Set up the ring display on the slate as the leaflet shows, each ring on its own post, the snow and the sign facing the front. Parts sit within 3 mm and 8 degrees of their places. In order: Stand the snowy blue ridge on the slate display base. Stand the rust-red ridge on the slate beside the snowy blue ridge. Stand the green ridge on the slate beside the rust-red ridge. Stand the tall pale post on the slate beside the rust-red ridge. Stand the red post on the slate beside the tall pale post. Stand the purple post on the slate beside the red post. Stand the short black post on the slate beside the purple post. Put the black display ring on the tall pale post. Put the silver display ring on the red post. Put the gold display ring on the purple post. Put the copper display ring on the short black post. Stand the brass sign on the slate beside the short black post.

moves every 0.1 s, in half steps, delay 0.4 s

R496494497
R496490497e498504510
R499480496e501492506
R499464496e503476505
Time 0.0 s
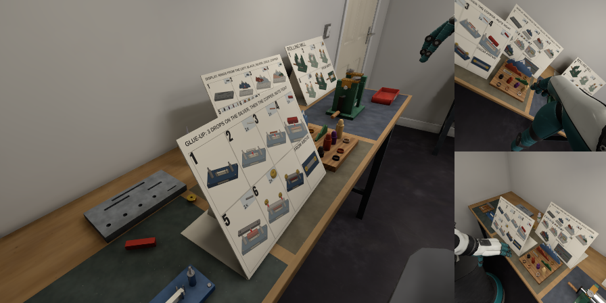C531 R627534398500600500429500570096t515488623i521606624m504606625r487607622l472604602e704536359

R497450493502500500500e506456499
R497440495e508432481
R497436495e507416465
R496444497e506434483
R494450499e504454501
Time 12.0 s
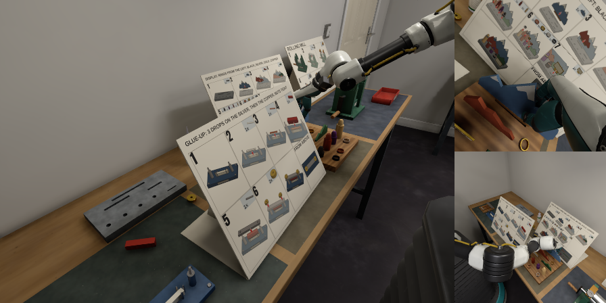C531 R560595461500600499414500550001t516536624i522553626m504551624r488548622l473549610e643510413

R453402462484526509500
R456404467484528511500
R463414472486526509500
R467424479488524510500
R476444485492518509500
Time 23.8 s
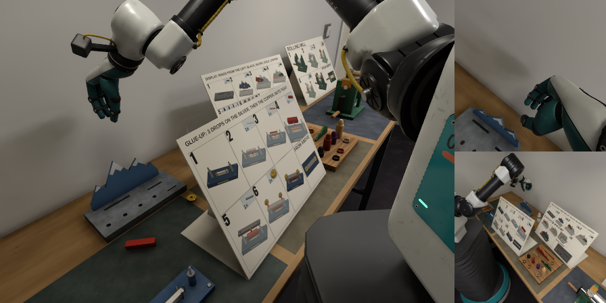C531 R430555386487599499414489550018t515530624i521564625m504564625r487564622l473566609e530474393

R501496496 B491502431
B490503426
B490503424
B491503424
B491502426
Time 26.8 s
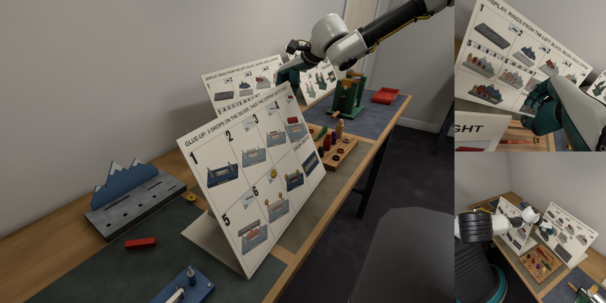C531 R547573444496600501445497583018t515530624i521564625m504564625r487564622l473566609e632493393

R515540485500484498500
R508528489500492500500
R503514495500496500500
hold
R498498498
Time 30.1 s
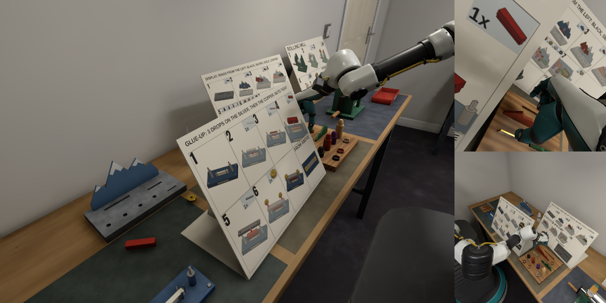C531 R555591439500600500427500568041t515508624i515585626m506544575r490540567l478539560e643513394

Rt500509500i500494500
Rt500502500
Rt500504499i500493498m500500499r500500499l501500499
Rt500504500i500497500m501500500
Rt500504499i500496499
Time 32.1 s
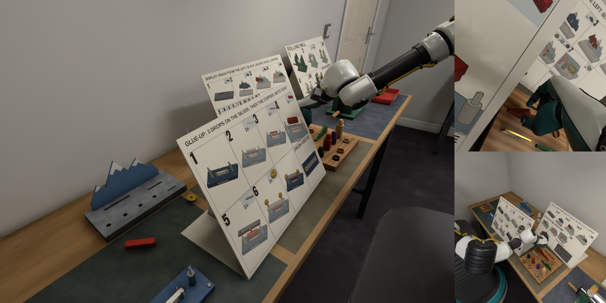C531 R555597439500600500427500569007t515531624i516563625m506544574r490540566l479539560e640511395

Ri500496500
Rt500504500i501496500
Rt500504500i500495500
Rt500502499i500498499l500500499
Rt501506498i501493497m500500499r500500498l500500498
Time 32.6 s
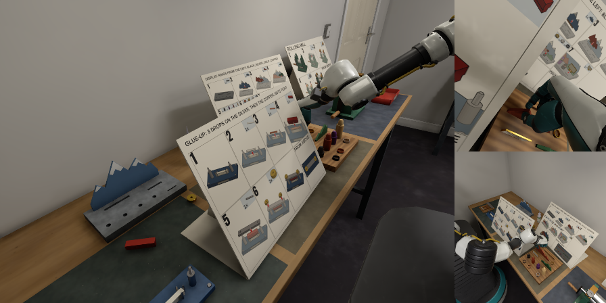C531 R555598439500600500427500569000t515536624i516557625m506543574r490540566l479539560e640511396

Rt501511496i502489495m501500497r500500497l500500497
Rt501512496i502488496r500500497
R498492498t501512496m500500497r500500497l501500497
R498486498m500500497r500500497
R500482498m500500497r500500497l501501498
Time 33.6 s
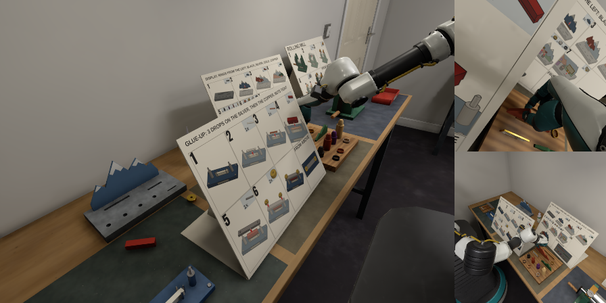C531 R555595439500600500427500569000t515538624i516554625m506544568r490540560l479540555e641512395

R498492498m500500497r499501499l500501498
hold
hold
Rm500501499r500501499l500501499
hold
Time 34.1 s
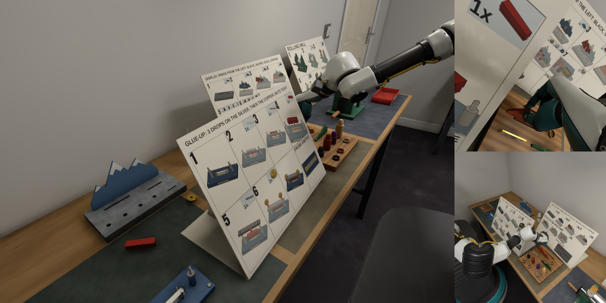C531 R555592439500600500427500569000t515538624i516554625m506544565r491541557l479540553e642512394

R502488500500502498500
R505470507498508498500
R508456512495516495500
R513454517493522494500
R518456522491528492500
R520462524491532492500
R518464524491532492500
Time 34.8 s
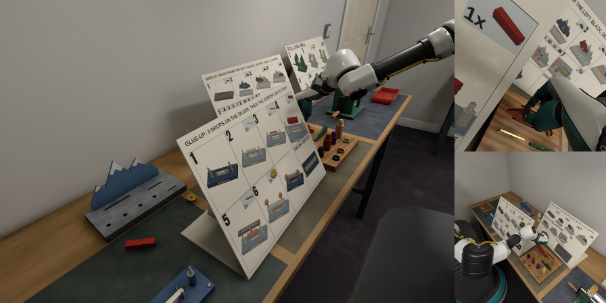C531 R555590440501600499429501571000t515538624i516554625m507545563r490542556l478542551e643512394

R516464520491534492500
R515464517491534492500
R514468513493532493500
R512470511495530495500
R511474506495526495500
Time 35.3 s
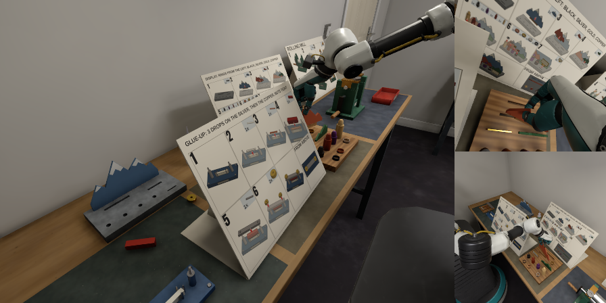C531 R560580445505599491449510585000t515538624i516554625m507545563r490542556l478542551e639501393

R509478506497520495500
R506484501498516498500
R502490498498510498500
hold
R500496498
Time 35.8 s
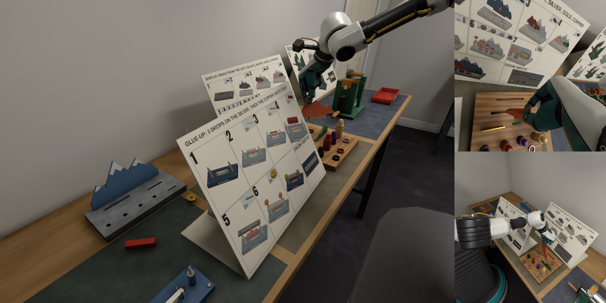C531 R564572449506598482476519595000t515538624i516554625m507545563r490542556l478542551e630488392

hold
hold
hold
hold
hold
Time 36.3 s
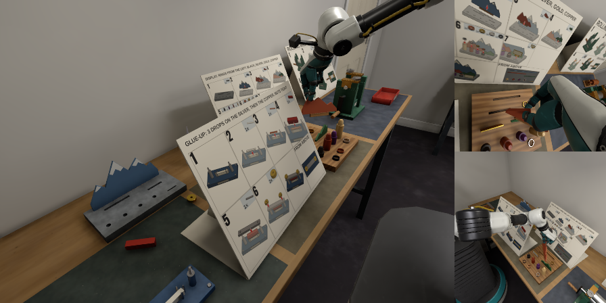C531 R565571450507598481482520596000t515538624i516554625m507545563r490542556l478542551e629486391

R501496496
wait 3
B500500502
B500500509
B500500519
B500500529
B500500538
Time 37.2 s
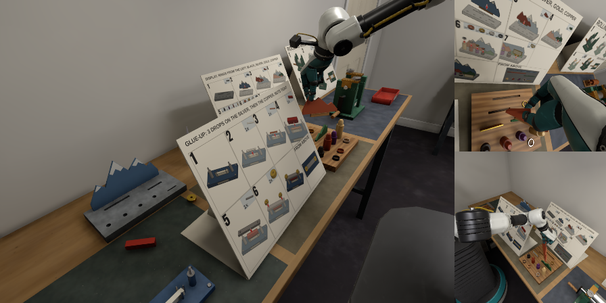C531 R564571450507598481482520596000t515538624i516554625m507545563r490542556l478542551e629487392

B501501546
B501501555
B500501563
B500500568
R501496496 B500500573
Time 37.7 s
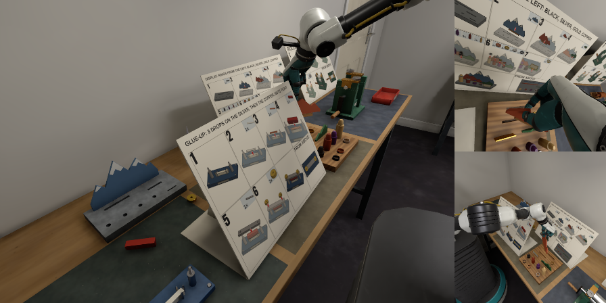C531 R548571447509598482473520594000t515538624i516554625m507545563r490542556l478542551e620487395

B501501577
B501501580
B500501580
B500501579
B501500578
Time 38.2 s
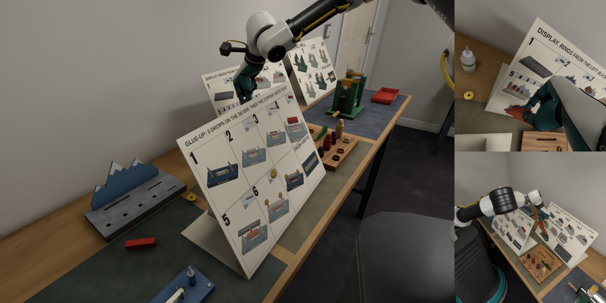C531 R503571431513598485447520583000t515538624i516554625m507545563r490542556l478542551e584487402

B501500576
B500501571
B500501566
B500501560
B500500553
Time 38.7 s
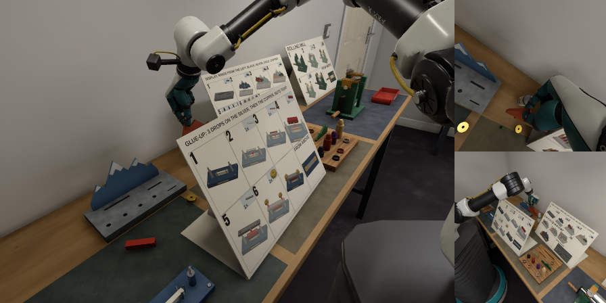C531 R462571402517598490425520563000t515538624i516554625m507545563r490542556l478542550e548486398

B500500544
B501500535
B501500526
B500500516
B500500507
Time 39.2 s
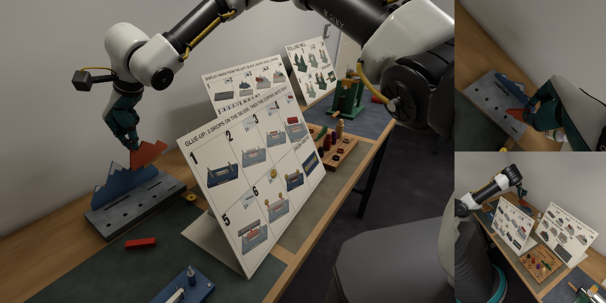C531 R439571373519598494413520546000t515538624i516554625m507545563r490542556l478542550e524486388

hold
hold
hold
hold
R491506502500508500500
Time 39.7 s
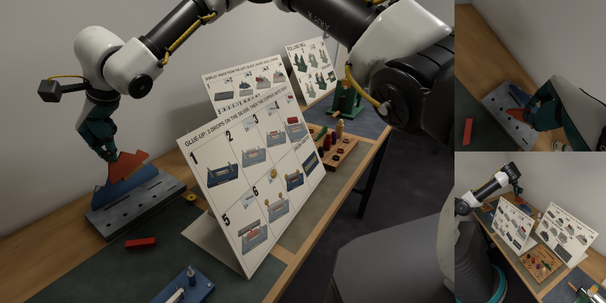C531 R433571365520598495411520541000t515538624i516554625m507545563r490542556l478542550e518487385

R482516509502516502500
R467528512503524505500
R456538514503530507500
R447548508502534509500
R445550499500532510500
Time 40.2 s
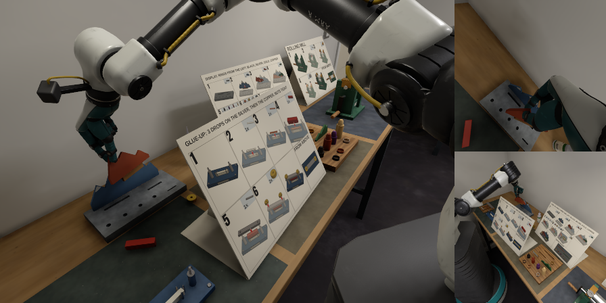C531 R432572366519598494412520544000t515538624i516554625m507545563r490542556l478542550e517486384

R451550490500524510500
R466544489500516508500
R483536493501508506500
R496526497
R504514499
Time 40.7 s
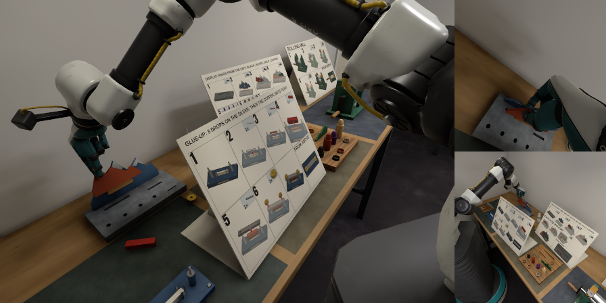C531 R419584368511599491426514565000t515538624i516554625m507545563r490542556l478542550e502486369

hold
hold
R502496498
hold
R502498498502502500500
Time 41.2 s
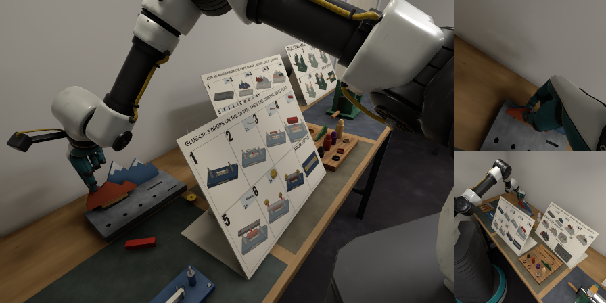C531 R416592367508599491429512569000t515538624i516554625m507545563r490542556l478542550e495491362

R503502496
R501504496504502499500
R500502498
hold
R502498500
R502498502
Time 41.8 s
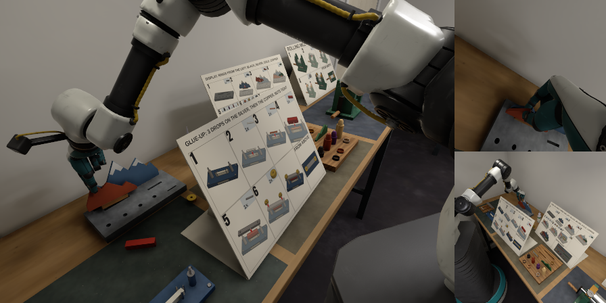C531 R416593367507599492430511570000t515538624i516554625m507545563r490542556l478542550e495491362

R502498502
R504496501502500502500
R509496498507502507500
R513496495510502512500
R516498493512502513500
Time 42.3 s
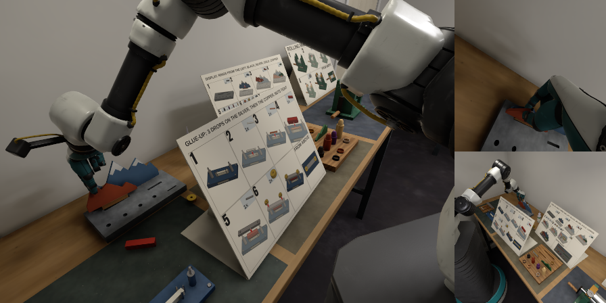C531 R415594367508599493430511570000t515538624i516554625m507545563r490542556l478542550e493492360

R514502491512500511500
R510504490513500505500
R506506489512500500500
R504508491
R501504494504500499500t503512496i502489495r500501500
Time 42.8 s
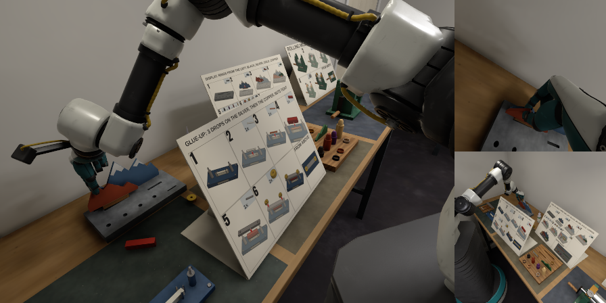C531 R417594366499600501430499571000t515538624i516554625m507545563r490542556l478542550e495492364

R501500496
R502502498
R502502498
R502502498
hold
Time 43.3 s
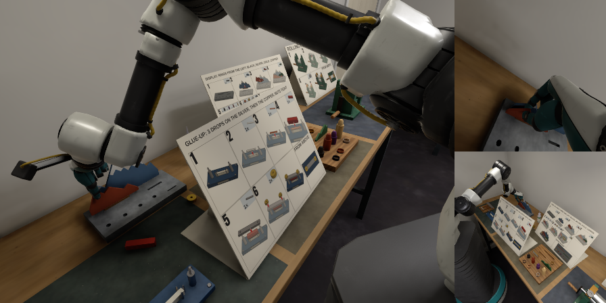C531 R417596365500600507430495571000t515538624i516554625m507545563r490543556l478542550e493493360

R502498498
hold
hold
hold
hold
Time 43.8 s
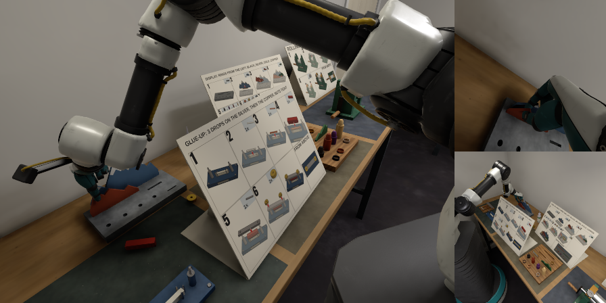C531 R417598365500600507430495571000t515538624i516554625m507545563r490543556l478542550e492493359

hold
hold
hold
hold
hold
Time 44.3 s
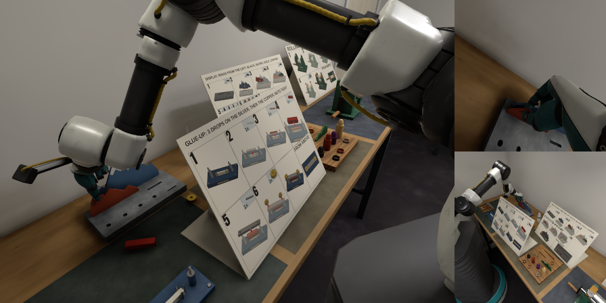C531 R417598365500600507430495571000t515538624i516554625m507545563r490543556l478542550e492493359

Rt501508498i501493498
Rt500502499i500498499
Rt500498500i500501500
Rt501497500i500503500
Ri500502500
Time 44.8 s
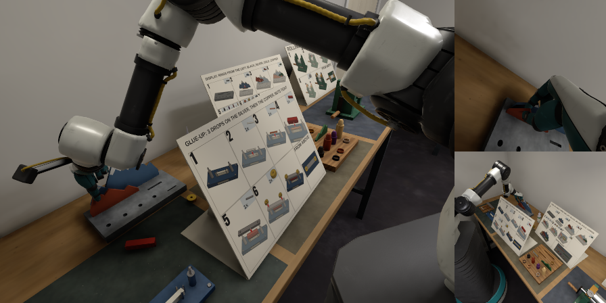C531 R417598365500600507430495571000t515538624i516554625m507545563r490543556l478542550e492493359

hold
R504494499t500499500i500501500m500500502r500499502l500499501
R505490497
R505482497i499502500m500499505l500499503
R505466497m500500504r500497504l501498506
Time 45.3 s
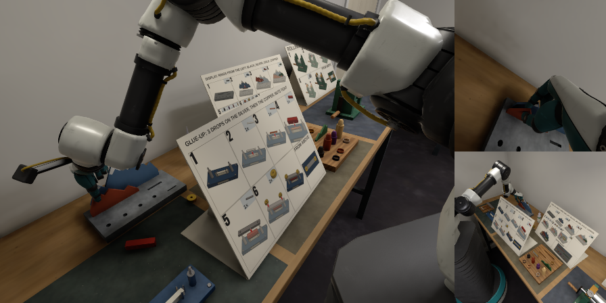C531 R417598365500600507430495571001t516535624i516557625m507545563r490543556l478542550e492493359

R504458499t499499500m500499507r500499506
R502470498i500501500r500499505l500500503
R502488498m500499505r500501503l500500502
Rr500500502
R502496498r500500502l501500502
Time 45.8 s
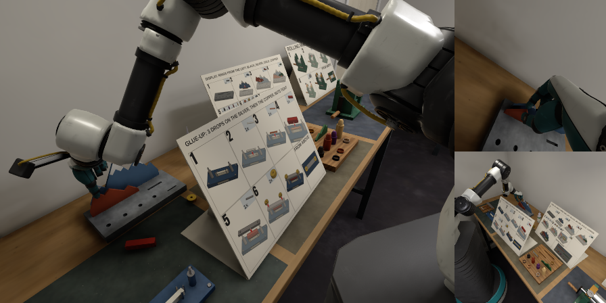C531 R417592365500600507430494571002t515535624i516559625m507544569r490540561l479539556e494490361

hold
R509482506500500498500
R516462513501498494500t500497500i499503500l500500501
R530440524498492489500t500496500
R545426529495486483500
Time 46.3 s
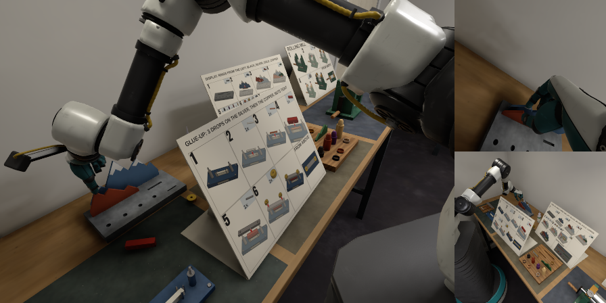C531 R417591365500600507430495571003t515534624i516560625m507543574r490540565l479539559e495490361

R553424523492480480500
R552430506491474482500i500501500
R544440495491472486500m499500501
R535452487492474490500
R523464486495478493500
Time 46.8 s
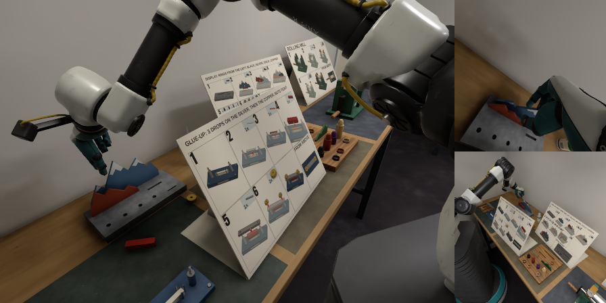C531 R424579370508599506425503566007t515530624i515562625m507543574r490540566l479539560e503485370

R517474487497484495500
R510484492498492498500
R505492495498498500500
hold
hold
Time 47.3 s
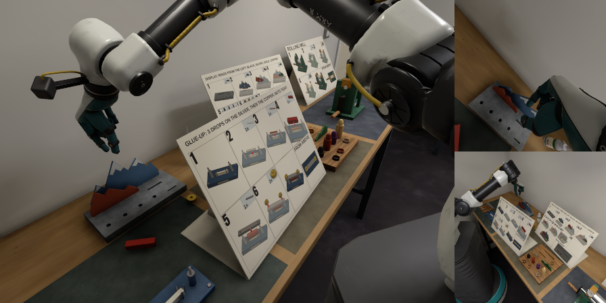C531 R433567368517599502413514548008t515530624i515563625m506543575r490540566l479539560e518485383

hold
B500500494
B500500485
B500500476
B500500467
B500499459
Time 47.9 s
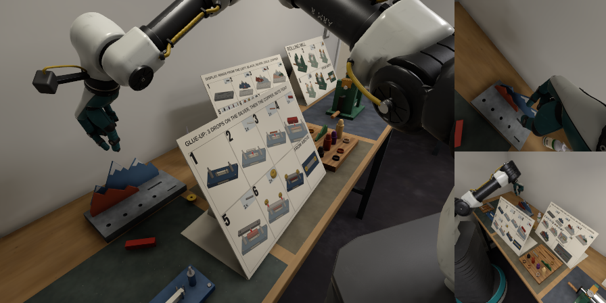C531 R434566368518598501412515546008t515530624i515563625m506543575r490540566l479539560e520485385

B501499452
B501499444
B500500438
B500500431
B501499426
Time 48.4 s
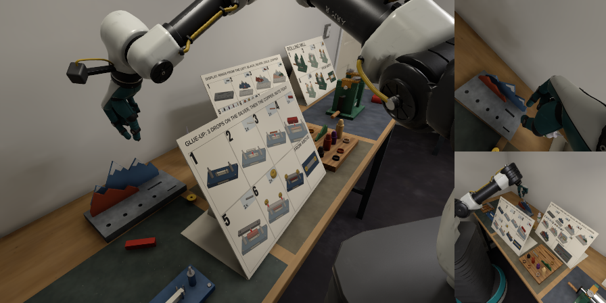C531 R445566385518598499419515556008t515530624i515563625m506543575r490540566l479539560e534485392

B501499423
R500498500 B500499422
B500499421
B501499418
B501499421
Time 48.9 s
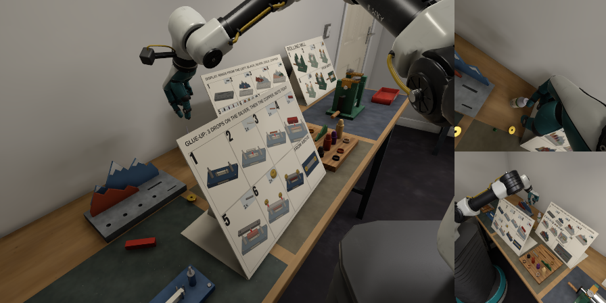C531 R475565416517598495436515575008t515530624i515563625m506543575r490540566l479539560e565485400

B500499423
B500500426
B501500428
B501499433
B500499440
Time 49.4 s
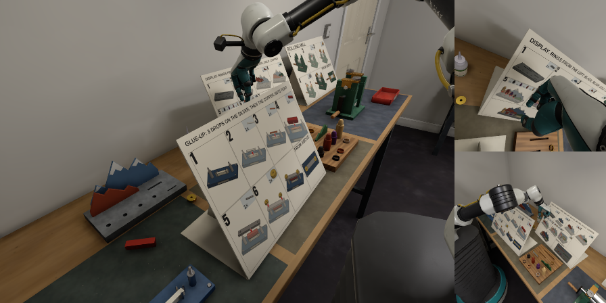C531 R520566441514598490461515591008t515530624i515563625m506543575r490540566l479539560e600485400

B500499447
B500500453
B500500462
B500500471
B501500480
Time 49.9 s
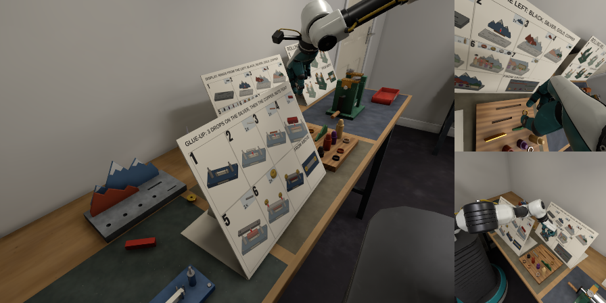C531 R558566451511598487483515597008t515530624i515563625m506543575r490540566l479539560e623485393

B501500488
hold
hold
hold
hold
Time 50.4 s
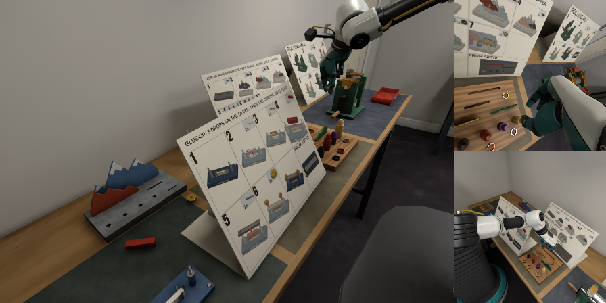C531 R581566452509598485497515599008t515530624i515563625m506543575r490540566l479539560e638485386

R500504498500494502500
R500514500497486504500
R499526504495476505500
R499532506497470505500
R501536506498468508500
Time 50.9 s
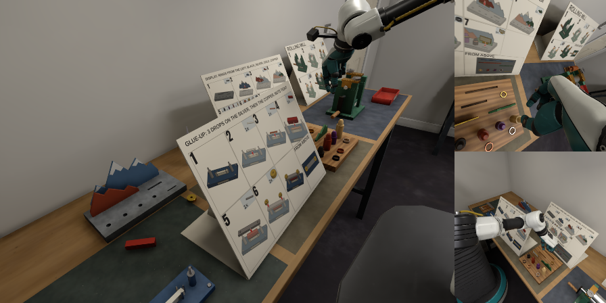C531 R582566452510598485497515599008t515530624i515563625m506543575r490540566l479539560e639485386

R503536505498468508500
R503538505500466508500
R503538505504466509500
R505536507506466509500
R507534507506468509500
